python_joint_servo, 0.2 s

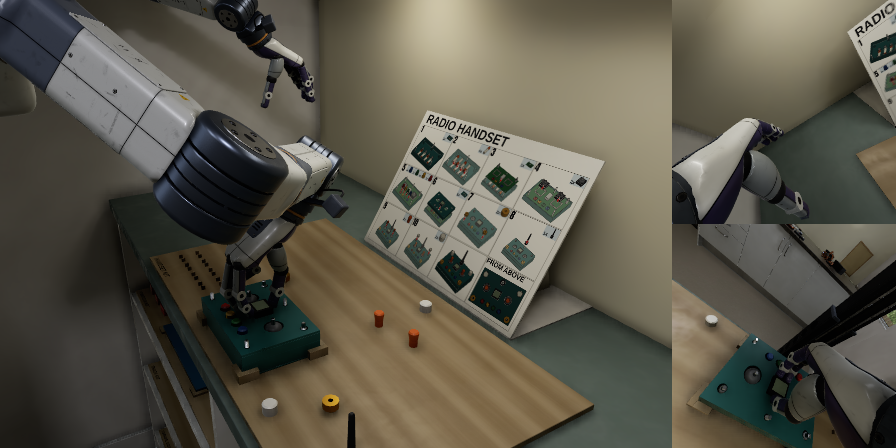R joints 37 48 -65 96 82 -102 -130, 347 -267 65, 0 0 -100, -100 9 0, 24, tips 16 26 124, 24 65 126, 7 66 125, -11 42 56, -22 42 51. L joints 94 37 -107 90 -122 56 -113, 664 167 268, 0 0 -100, -100 1 0, 96, tips 15 12 123, 21 -106 124, 4 -106 125, -13 -106 122, -28 -104 102. Torso joints 891. Base. Camera 21 -934 509, 53 75 -39, 82 -58 0
right.servo_j([0.639, 0.840, -1.130, 1.682, 1.440, -1.773, -2.276])
right.gripper.move(0.024)
right.move_thumb(0.016, 0.026, 0.124)
right.move_index(0.024, 0.065, 0.126)
right.move_middle(0.007, 0.066, 0.125)
right.move_ring(-0.011, 0.042, 0.056)
right.move_little(-0.022, 0.042, 0.051)
left.servo_j([1.633, 0.646, -1.865, 1.567, -2.130, 0.971, -1.979])
left.gripper.move(0.096)
left.move_thumb(0.015, 0.012, 0.123)
left.move_index(0.021, -0.106, 0.124)
left.move_middle(0.004, -0.106, 0.125)
left.move_ring(-0.013, -0.106, 0.122)
left.move_little(-0.028, -0.104, 0.102)
torso.move(0.891)
base.move(0.000, 0.000, 0.000)

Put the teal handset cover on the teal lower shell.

right.servo_j([0.638, 0.840, -1.130, 1.680, 1.439, -1.771, -2.277])
right.gripper.move(0.011)
right.move_thumb(0.016, 0.027, 0.124)
right.move_index(0.024, 0.065, 0.125)
right.move_middle(0.007, 0.065, 0.124)
right.move_ring(-0.011, 0.043, 0.055)
